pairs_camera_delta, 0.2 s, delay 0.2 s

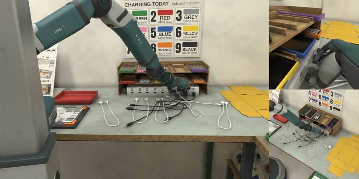R 216 15 1103, 9 57 82, 100 -6 -7, 12, tips 17 29 107, 17 66 109, 7 45 62. Base. Camera 1178, -3 -96 -29

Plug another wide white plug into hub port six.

position x=-27 y=-6 z=-23 rotation rx=+0.6 ry=+0.5 rz=+2.0 grip=-1 thumb thumb_x=+0 thumb_y=+0 thumb_z=+0 index index_x=+0 index_y=-1 index_z=-1 middle middle_x=-1 middle_y=-1 middle_z=+9 | base forward=+0 left=+0 turn_left=+0.0
